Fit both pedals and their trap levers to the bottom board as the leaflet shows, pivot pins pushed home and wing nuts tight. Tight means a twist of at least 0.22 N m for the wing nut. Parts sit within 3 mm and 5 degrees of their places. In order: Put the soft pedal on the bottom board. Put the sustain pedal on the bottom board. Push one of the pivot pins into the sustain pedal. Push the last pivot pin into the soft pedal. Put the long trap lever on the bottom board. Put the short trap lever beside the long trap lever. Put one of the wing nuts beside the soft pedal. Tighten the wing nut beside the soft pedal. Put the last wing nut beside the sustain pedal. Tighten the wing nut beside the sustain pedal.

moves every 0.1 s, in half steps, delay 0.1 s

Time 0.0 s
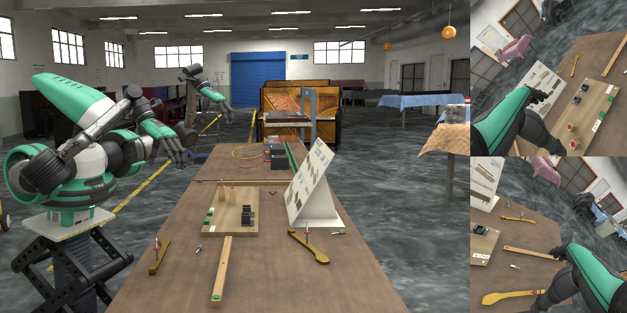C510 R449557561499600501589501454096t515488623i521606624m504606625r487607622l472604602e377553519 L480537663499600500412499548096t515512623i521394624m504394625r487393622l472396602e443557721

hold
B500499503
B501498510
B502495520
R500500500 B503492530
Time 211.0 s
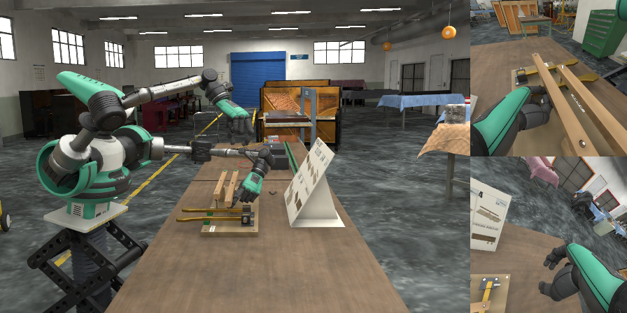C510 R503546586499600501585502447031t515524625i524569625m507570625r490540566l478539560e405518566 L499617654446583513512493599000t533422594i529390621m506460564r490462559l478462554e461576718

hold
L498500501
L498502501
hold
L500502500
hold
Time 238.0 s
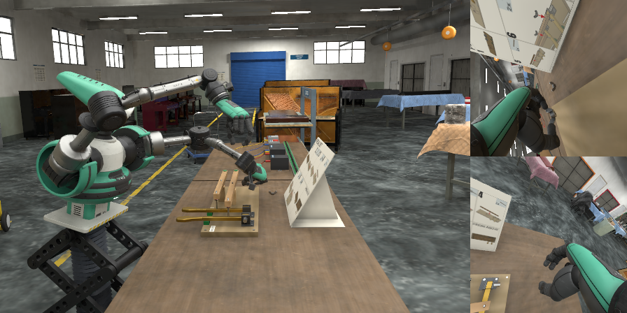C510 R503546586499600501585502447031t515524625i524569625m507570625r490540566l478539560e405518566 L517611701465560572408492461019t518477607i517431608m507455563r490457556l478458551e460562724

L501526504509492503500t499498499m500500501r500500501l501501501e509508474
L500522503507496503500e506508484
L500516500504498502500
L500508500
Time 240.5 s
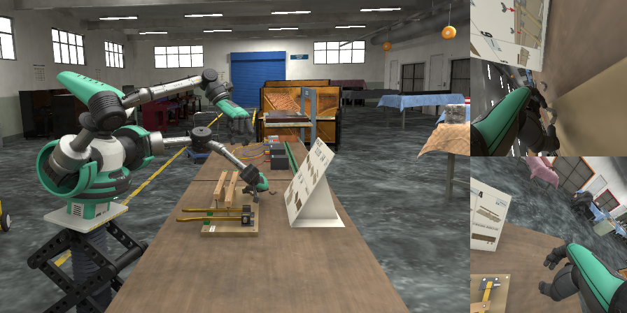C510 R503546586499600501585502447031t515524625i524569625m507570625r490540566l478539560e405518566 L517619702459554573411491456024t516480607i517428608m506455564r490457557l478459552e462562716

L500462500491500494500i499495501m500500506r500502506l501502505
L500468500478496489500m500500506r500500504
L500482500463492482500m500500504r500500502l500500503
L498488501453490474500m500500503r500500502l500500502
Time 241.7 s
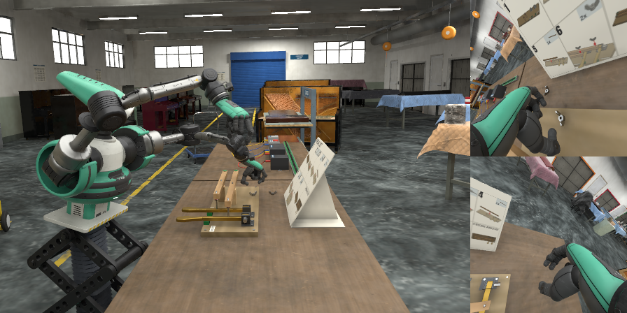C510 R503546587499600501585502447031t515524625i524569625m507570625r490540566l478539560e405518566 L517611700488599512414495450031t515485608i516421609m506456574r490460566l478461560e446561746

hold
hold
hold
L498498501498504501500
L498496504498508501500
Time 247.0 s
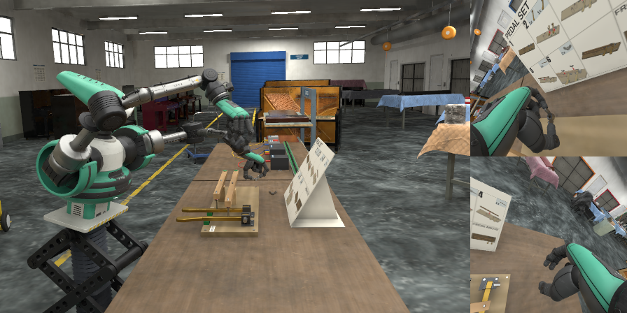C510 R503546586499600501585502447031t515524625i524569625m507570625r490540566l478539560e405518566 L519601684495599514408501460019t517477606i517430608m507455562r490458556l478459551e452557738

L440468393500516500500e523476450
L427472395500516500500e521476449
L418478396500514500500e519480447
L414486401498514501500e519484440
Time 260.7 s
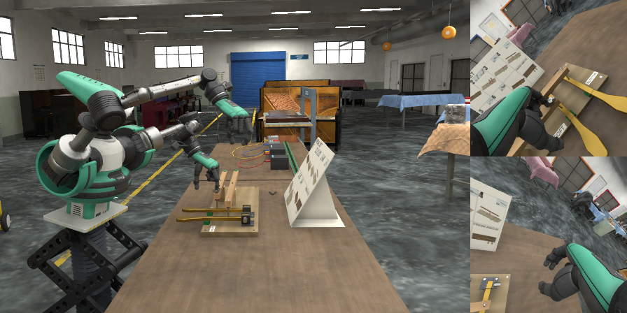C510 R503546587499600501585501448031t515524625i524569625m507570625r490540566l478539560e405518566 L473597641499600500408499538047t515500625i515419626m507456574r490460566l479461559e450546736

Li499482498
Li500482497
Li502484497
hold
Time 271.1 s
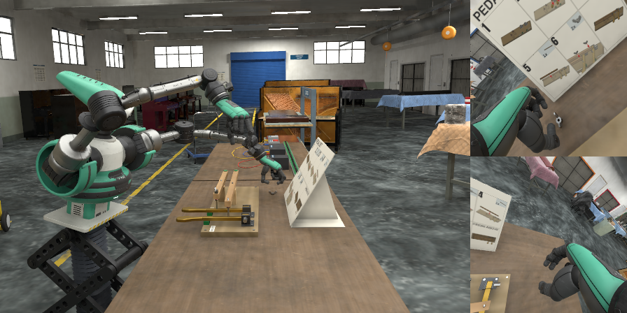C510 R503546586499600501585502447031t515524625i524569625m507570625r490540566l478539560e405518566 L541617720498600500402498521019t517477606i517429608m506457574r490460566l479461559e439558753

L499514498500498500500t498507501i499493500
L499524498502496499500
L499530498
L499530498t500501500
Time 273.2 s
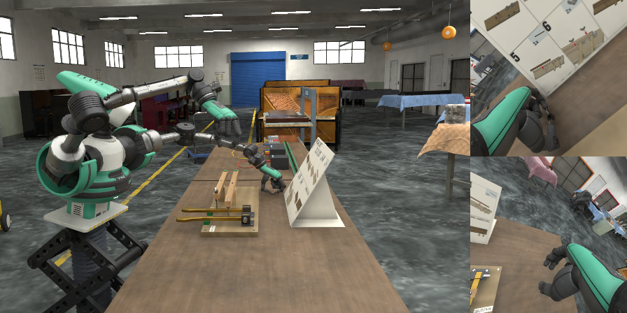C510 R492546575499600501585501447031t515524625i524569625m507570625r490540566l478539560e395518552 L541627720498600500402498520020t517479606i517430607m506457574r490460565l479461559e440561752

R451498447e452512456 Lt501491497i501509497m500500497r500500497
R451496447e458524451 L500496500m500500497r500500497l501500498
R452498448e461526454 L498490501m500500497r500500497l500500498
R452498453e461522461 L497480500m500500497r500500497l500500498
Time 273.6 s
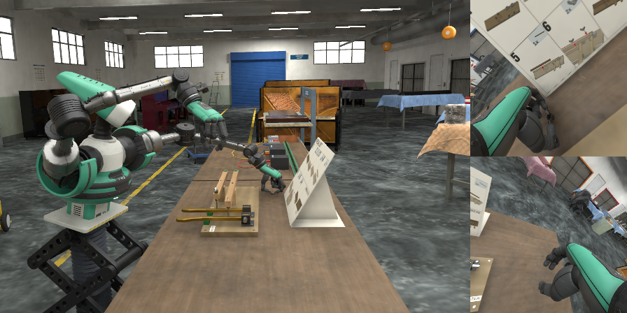C510 R482546563499600501585501447031t515524625i524569625m507570625r490540566l478539560e384520543 L541627720498600500402498520019t517477606i517431607m506456569r490460561l479461556e440561752

R459496458e467524467 L497470500
R464498462e474528469 L496464498m500500497r500499497l500499498
R469500466e477524474 L497454492500498500500
R472498471 L495450482500496500500m500500497l500499498
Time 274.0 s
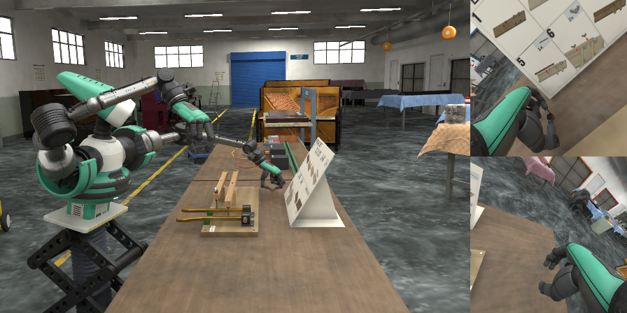C510 R473546554499600501585501448031t515524625i524569625m507570625r490540566l478539560e377526535 L540621720498600500402498520019t517477606i517430608m506456566r491460558l479460553e439560753

R476498476 L485454461500494500500
R481498479 L474462442500494500500m500499498r499499499l500499499
R486500483 L466466426500492500500
R488498486 L461468415500492500500
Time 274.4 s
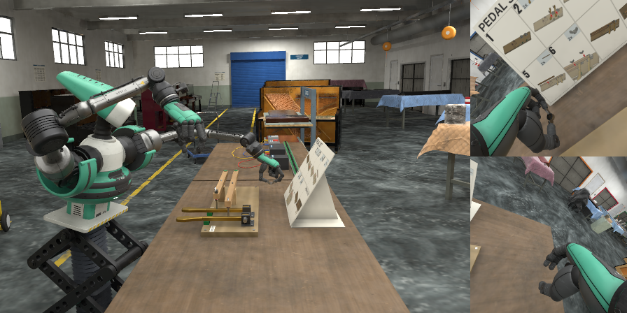C510 R468545549499600501585501448031t515524625i524569625m507570625r490540566l478539560e373529532 L538612712499600499401499516019t517477606i517430608m506456563r490459557l479459552e438558754

R493498493 L455468404500492500500m500499500r500498499e510480486
L452470397500492500500e518472477
L452472392501490502500e526466467
L452472389501490502500
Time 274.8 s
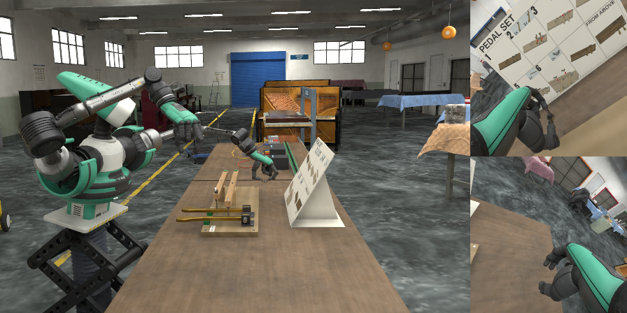C510 R466545547499600501585502448031t515524625i524569625m507570625r490540566l478539560e372530531 L530606696499600499401499511019t517477606i517430608m506455563r490458556l478458551e440554751

L451472388498492501500
L448472387498492501500
L447474386500490500500e536458433
L446478384500490500500e535454424
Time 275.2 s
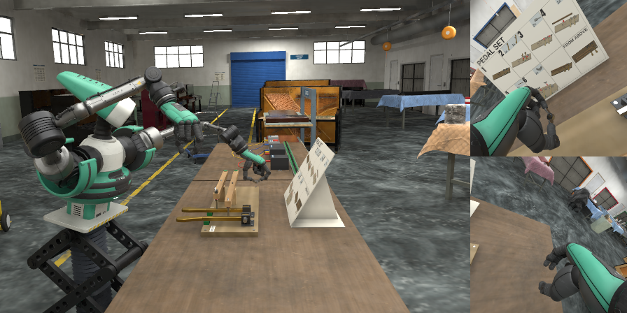C510 R466545547499600501585502447031t515524625i524569625m507570625r490540566l478539560e372530531 L520601673499600499400499504019t517477606i517430607m506455563r490457556l478458551e446548742

L448476383500492500500e534458413
L450476383500492503500e531464408
L449476382500490503500e525464400
L445480382500490500500
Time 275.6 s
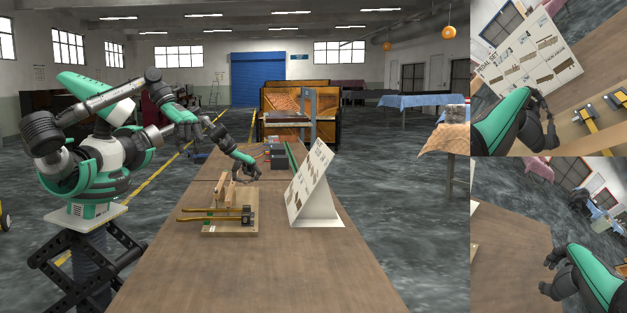C510 R466545547499600501585502447031t515524625i524569625m507570625r490540566l478539560e372530531 L508595645499600499400499496019t517477606i517430607m506455563r490457556l478458551e453539725

L448488387500492500500
L454494396500492500500
L464498413500492500500e501490411
L469506431500492500500e499496428
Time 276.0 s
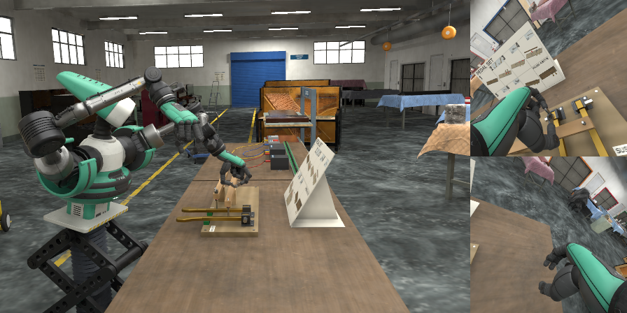C510 R466545547499600501585502447031t515524625i524569625m507570625r490540566l478539560e372530531 L497592622499600499401498489019t517477606i517430607m506455563r490457556l478458551e457535703

L478514454497494500500e498500452
L486520473497496500500
hold
L499506498
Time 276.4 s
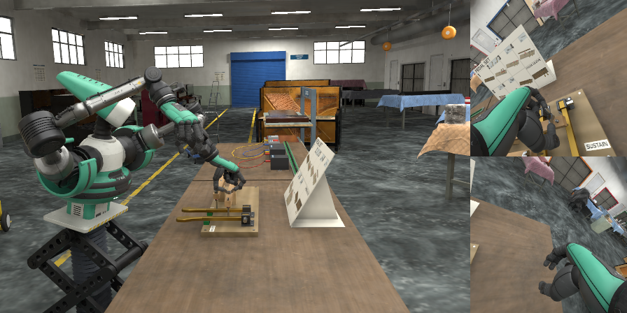C510 R466545547499600501585502447031t515524625i524569625m507570625r490540566l478539560e372530531 L493594611499600499401499485019t517477606i517430607m506455563r490457556l478458551e457534691

hold
hold
hold
L497502502501500502500
L495506503
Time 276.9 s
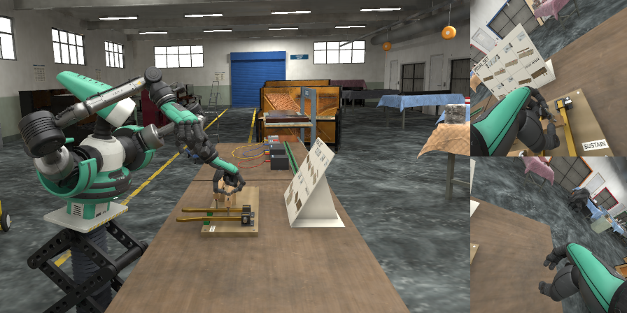C510 R466545547499600501585502447031t515524625i524569625m507570625r490540566l478539560e372530531 L492596611499600498401499484019t517477606i517430607m506455563r490457556l478458551e457535691

L495508503
L500506503
L501504502
L503504500
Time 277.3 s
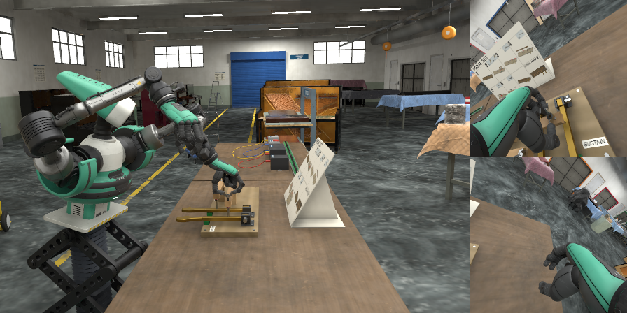C510 R466545547499600501585502447031t515524625i524569625m507570625r490540566l478539560e372530531 L492597611498600499401498484019t517477606i517430607m506455563r490457556l478458551e457535691

hold
hold
L498498501
L497500502
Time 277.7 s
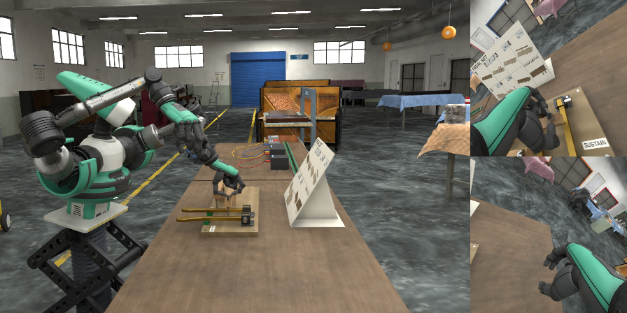C510 R466545547499600501585502447031t515524625i524569625m507570625r490540566l478539560e372530531 L492598611498600499401498484019t517477606i517430607m506455563r490457556l478458551e457535691

hold
L499500498
L500500497
L500502500
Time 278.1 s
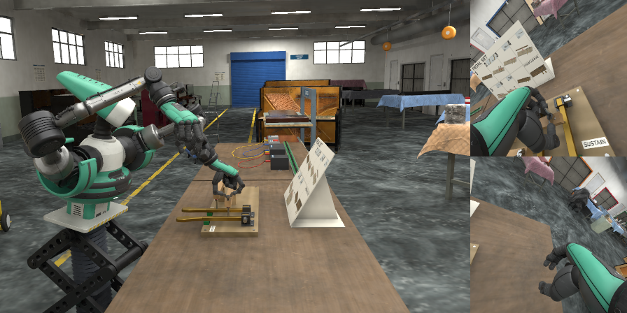C510 R466545547499600501585502447031t515524625i524569625m507570625r490540566l478539560e372530531 L492598611498600499401498484019t517477606i517430607m506455563r490457556l478458551e457535691

L501504502
L501506502
L500504500
L500504500
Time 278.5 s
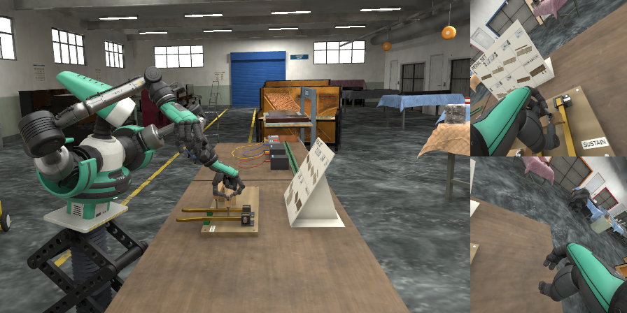C510 R466545547499600501585502447031t515524625i524569625m507570625r490540566l478539560e372530531 L492599611498600499401498484019t517477606i517431607m506455563r490457556l478458551e458536691

hold
L500500500
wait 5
L501500502500520500500
L502500499500540500500t499492498
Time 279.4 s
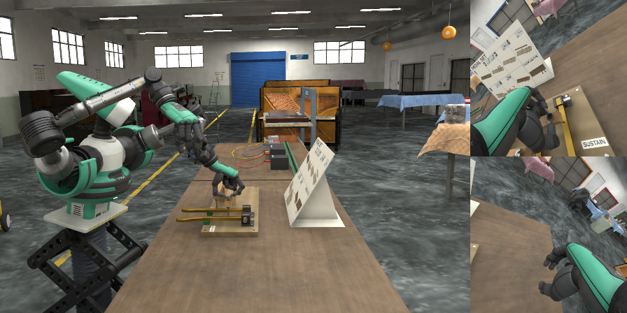C510 R466545547499600501585502447031t515524625i524569625m507570625r490540566l478539560e372530531 L492599611498600499401498486019t517477607i517431607m506455563r490457556l478458551e458536691

L503502500500560500500
L502502499501576502500e504512565
L500502500500584503500
L500500500498586501500
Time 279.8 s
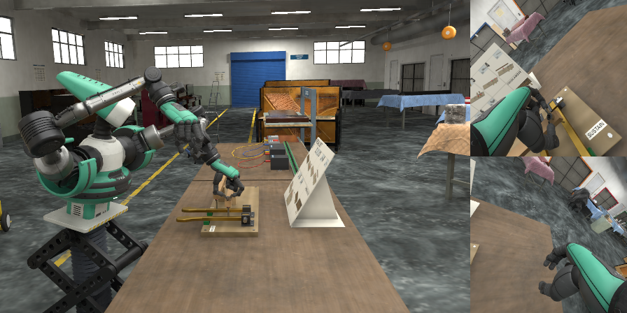C510 R466545547499600501585502447031t515524625i524569625m507570625r490540566l478539560e372530531 L492599611498600500403498524019t516477607i517431607m506455563r490457556l478458551e459538701

L500500500498588501500
L500500500498588501500e506538544
L502502499498584501500
L502502499497580500500
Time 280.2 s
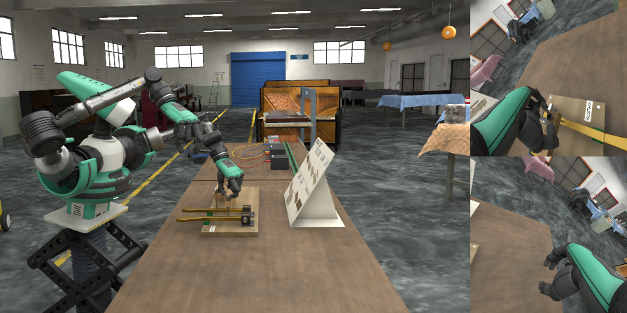C510 R466545547499600501585502447031t515524625i524569625m507570625r490540566l478539560e372530531 L492599611497600502441497581019t516477607i517431607m506455563r490457556l478458551e460545712

L500502500497570500500
L500500500498556501500
L500500500500532500500e504514495
L500500500500512500500
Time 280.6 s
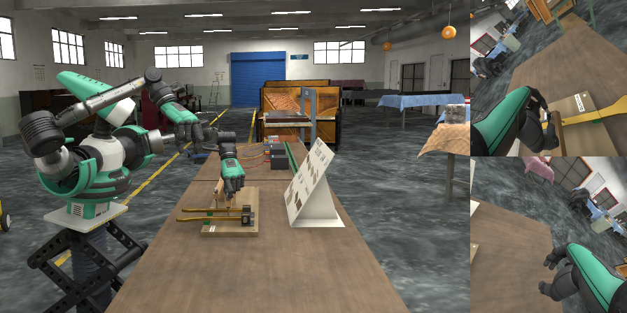C510 R466545547499600501585502447031t515524625i524569625m507570625r490540566l478539560e372530531 L493599611499600502482498598019t516477607i517431607m506455563r490457556l478458551e462553713

hold
hold
L500498500
L500496500
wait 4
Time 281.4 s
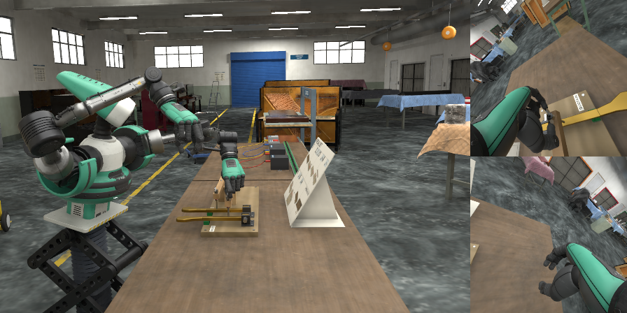C510 R466545547499600501585502447031t515524625i524569625m507570625r490540566l478539560e372530531 L493599611499600502484498599019t516477607i517431608m506455563r490457556l478458551e462553713

L500496500
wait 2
L500494500t500496498i501505498
L499492498t500500499i500501500
L502488499500494500500t500501500i500499500
L500484500500484500500t500502500i500498500
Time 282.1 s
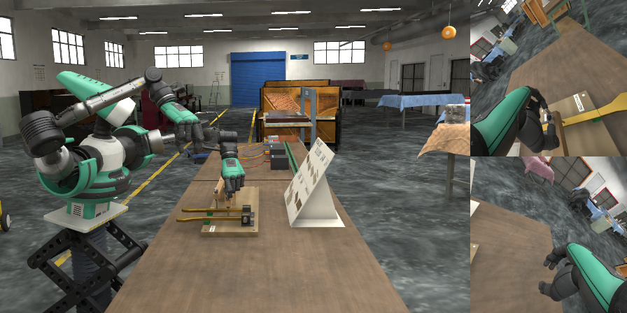C510 R466545547499600501585502447031t515524625i524569625m507570625r490540566l478539560e372530531 L493599610499600502484498599020t517478607i517430608m506455563r490457556l478458551e462553713

L495488503500462500500t500503500i500498499
L490494507499438498500t499503500i499496500m500500501r500501501l500500501e488454514
L484498511499420498500t498508503i498491502m500501505r500502504
L476498514499410498500t498512510i498487511m500502507l501502505
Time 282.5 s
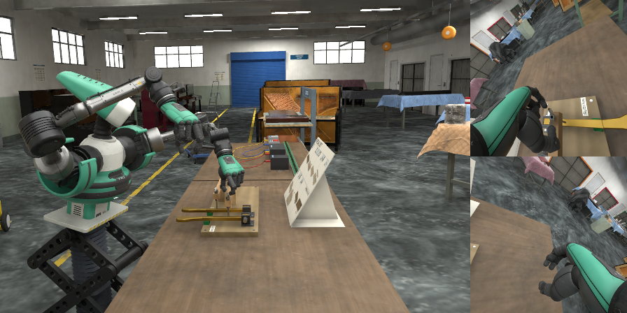C510 R466545547499600501585502447031t515524625i524569625m507570625r490540566l478539560e372530531 L492596611499600501453499588025t516481607i516427608m506455563r490458556l478458552e460548714

L472498509500408500500t499513515i499487517m500502508r500501507l500501503
L470498502500410500500t500514513i500489513m500500506r500501505l501503504e491452448
L470500492500438500500t503509507i501494506m500500504r500501504l501502503
L472500481502472499500t501504502i500495501r500500502
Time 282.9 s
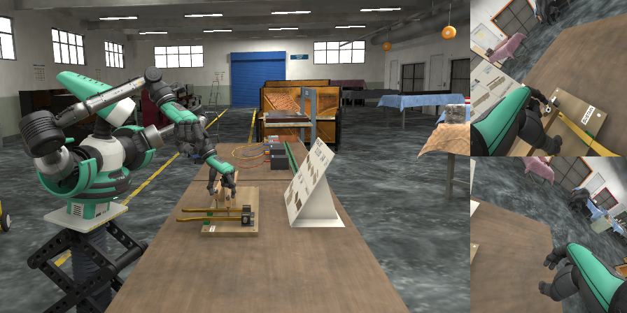C510 R466545547499600501585502447031t515524625i524569625m507570625r490540566l478539560e372530531 L486596613499600499410499543049t515498623i515410625m506457572r490460563l479461556e457538710

L471502483t502501501r500500502l500500502
L468500493m500500501
L466500507t499501500i501501501
L467500516i501503501l500499501
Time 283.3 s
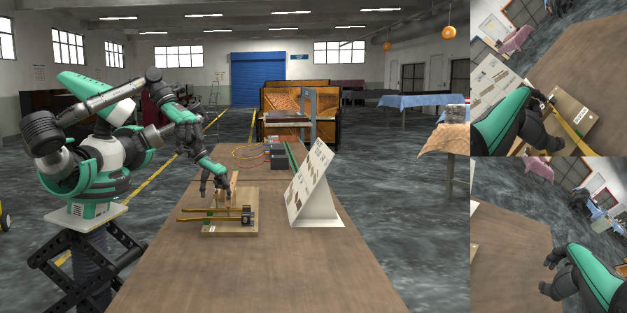C510 R467545547499600501585502448031t515524625i524569625m507570625r490540566l478539560e372530531 L480596611499600500407499537055t517500624i514403624m506457574r490460565l479462558e457535705

L477500526i501505502
L488500532t499500500i501507502
L502500535i500508501e492496535
L516500533
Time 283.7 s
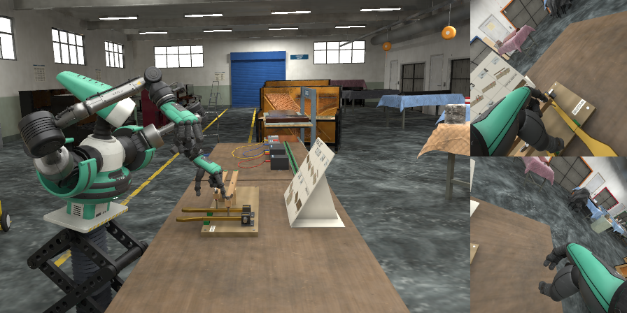C510 R466545547499600501585502447031t515524625i524569625m507570625r490540566l478539560e372530531 L476596616499600500408500538055t515500624i516403626m506457574r490460566l479461559e456535709

L526500523i499506500
L532502512i498502500
L536502499i498499500
L535500488i497496500
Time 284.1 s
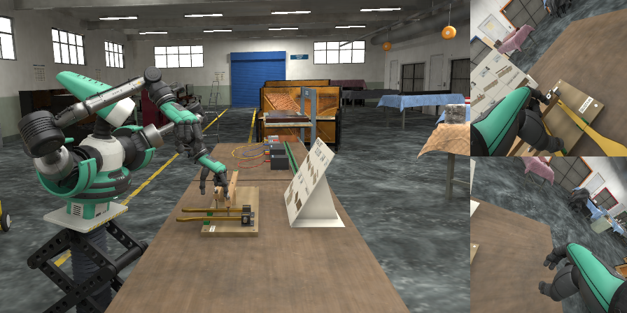C510 R466545547499600501585502447031t515524625i524569625m507570625r490540566l478539560e372530531 L481596619499600500408499538050t515500624i517413626m506457574r490460566l479461559e456535713

L526500477i498493499
L515500470i498492499
L500500466i500491498
L489500466i500492499
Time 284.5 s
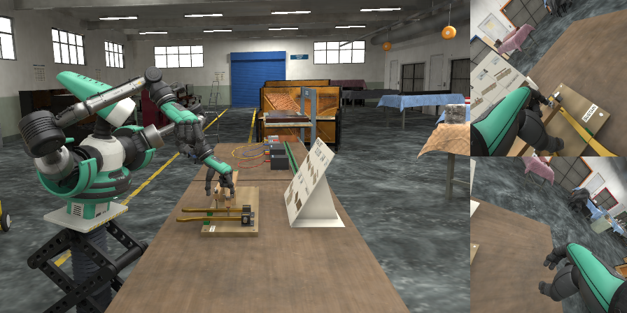C510 R466545547499600501585502448031t515524625i524569625m507570625r490540566l478539560e372530531 L486597615499600500407499538052t515500624i513409626m506457574r490460566l479461559e457536709

L476500476i501494499
L468500486i502498500e496488483
L466500500i503501500
L468498510i503503501
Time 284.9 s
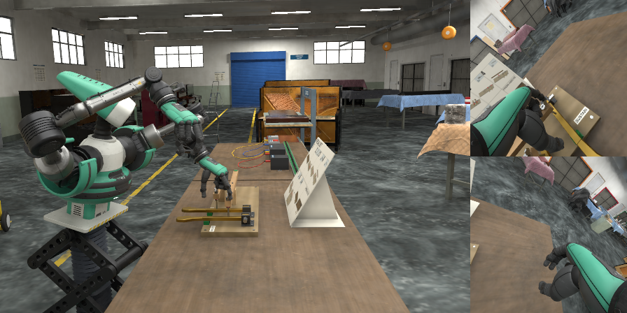C510 R467545547499600501585502447031t515524625i524569625m507570625r490540566l478539560e372530531 L482597611499600500407499537057t515500624i513401624m506457574r490460566l479461559e457535704

L474498523i503505501
L485498530i501507502
L497500534i500509502
L510500535i499509502
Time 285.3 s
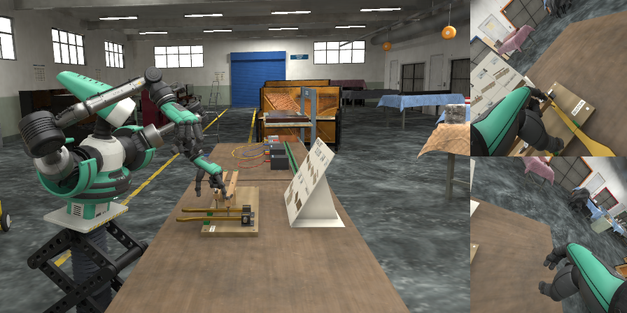C510 R466545547499600501585502447031t515524625i524569625m507570625r490540566l478539560e372530531 L477597615499600500408499538057t515500624i517400624m506457574r490460566l479461559e456534708

L522500528i498508501
L533500519i498506500
L538502505
L536500492i497498499
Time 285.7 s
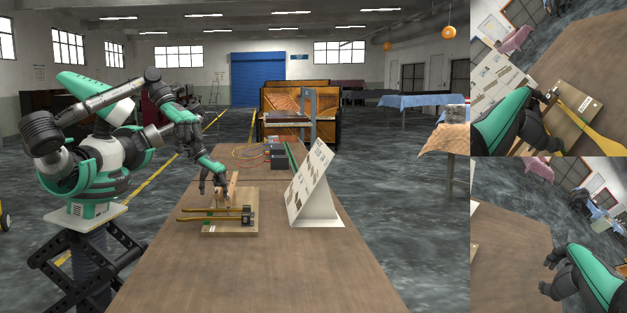C510 R466545547499600501585502447031t515524625i524569625m507570625r490540566l478539560e372530531 L481597619499600500408499538050t515500624i517413626m506457574r490460566l479461559e456536714

L528500481i497494499e504498478
L522500472i497491499e503494473
L510500469i499490499
L494500467i500491499
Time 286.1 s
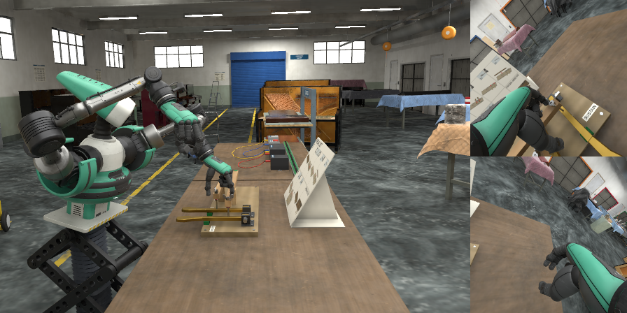C510 R466545547499600501585502448031t515524625i524569625m507570625r490540566l478539560e372530531 L486597615499600500407499538052t515500624i513410625m506457574r490460566l479461559e457536710

L479500473i501494499
L469498480i502496500
L467498494
L467498506i503502501
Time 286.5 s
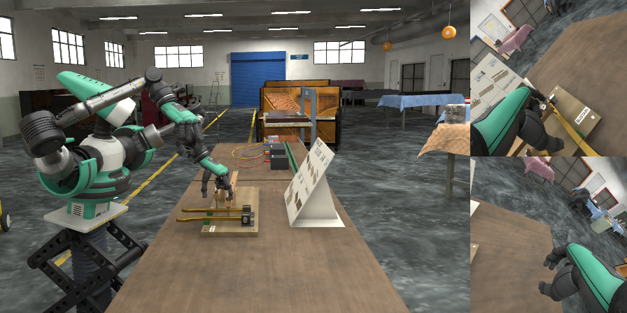C510 R467545547499600501585502447031t515524625i524569625m507570625r490540566l478539560e372530531 L482597611499600500407499537056t515500624i512401624m506457574r490460566l479461559e457535705

L472498519i503505501
L479498527i503507502
L493498532i501508502e493496532
L504500534i500509502e493498532
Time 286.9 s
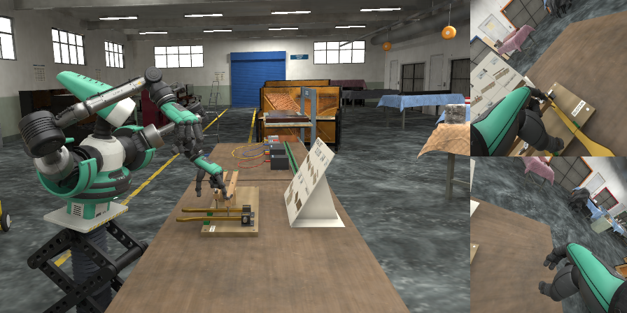C510 R466545547499600501585502447031t515524625i524569625m507570625r490540566l478539560e372530531 L477597614499600500407499538057t515500624i517400625m506457574r490460566l479461559e457535708

L516502530i499509501
L529502524
L535502512i498503500
L538500498
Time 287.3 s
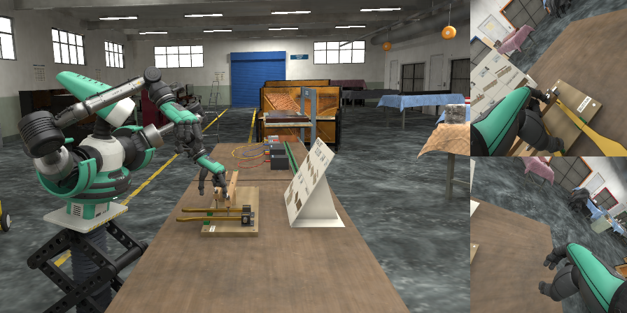C510 R466545547499600501585502447031t515524625i524569625m507570625r490540566l478539560e372530531 L479597619499600500408499539051t515500624i519411626m506457574r490460566l479461559e456535713

L533500484i497496499
L526502474i497493499
L514502468i496490498
L500500466i498489498
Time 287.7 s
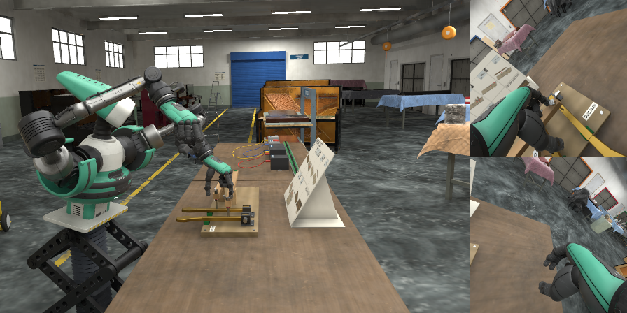C510 R466545547499600501585502447031t515524625i524569625m507570625r490540566l478539560e372530531 L485597617499600500408499538050t515500624i515414626m506457574r490460566l479461559e457536711

L484500470i499492499e499490471
L472500478i501495499
L466500490i502498500
L464498501i502501501
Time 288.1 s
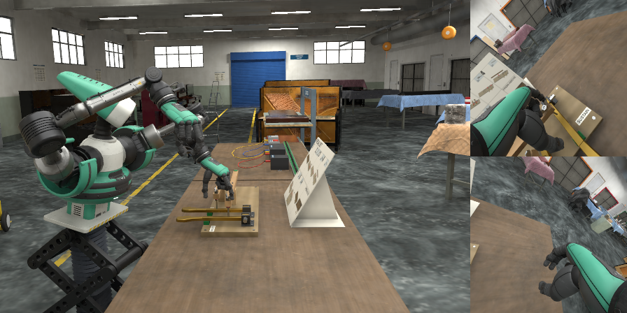C510 R467545547499600501585502447031t515524625i524569625m507570625r490540566l478539560e372530531 L483597611499600500407499537056t515500624i512402624m506457574r490460566l479461559e457535705

L469498515i503503501
L476498524i502506502
L488500532i502508502
L500500534i500509502
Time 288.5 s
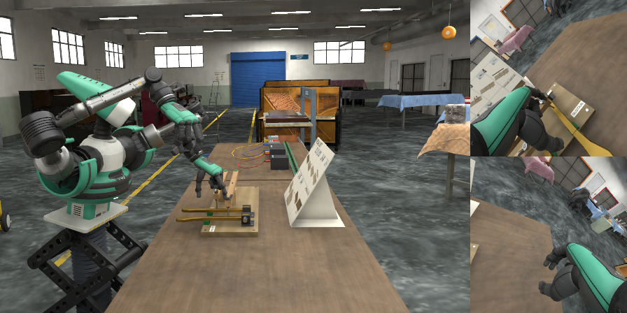C510 R467545547499600501585502447031t515524625i524569625m507570625r490540566l478539560e372530531 L477597613499600500407499538057t515500624i515399624m506457574r490460566l479461559e457534707

L513500530i499510502
L524500524i498508501
L532500514i498505500e498500511
L537500504i497501499
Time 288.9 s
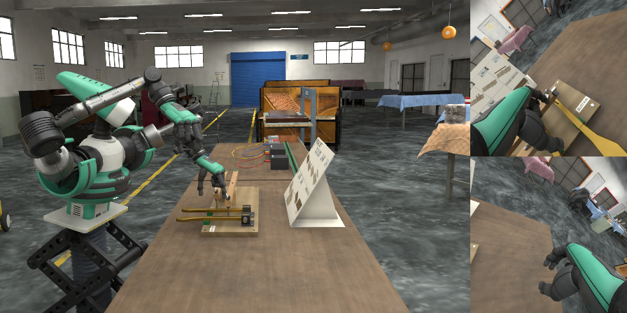C510 R466545547499600501585502447031t515524625i524569625m507570625r490540566l478539560e372530531 L479597619499600500408499539051t515500624i517411627m506457574r490460566l479461559e456536713

L534498489i497497499
L527500479i497493499
L517500483i498490499
L510500490i499486499
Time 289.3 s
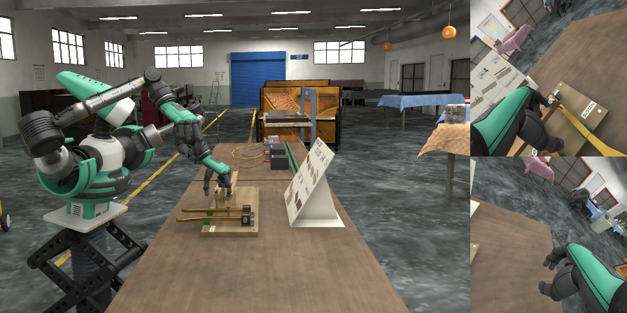C510 R466545547499600501585502448031t515524625i524569625m507570625r490540566l478539560e372530531 L484597617499600500408499538048t515500624i514419626m506457574r490460566l479461559e456536711

Li500483498
Li501480498
Li501480497
Li502479496
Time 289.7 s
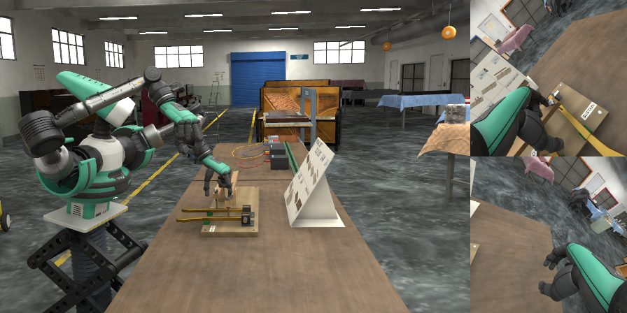C510 R466545547499600501585502447031t515524625i524569625m507570625r490540566l478539560e372530531 L484597616499600500407499538050t515500624i513413626m506457574r490460566l479461559e457536710

L507500495i503482496
hold
Li502500500
L500496503t500496500i500513503
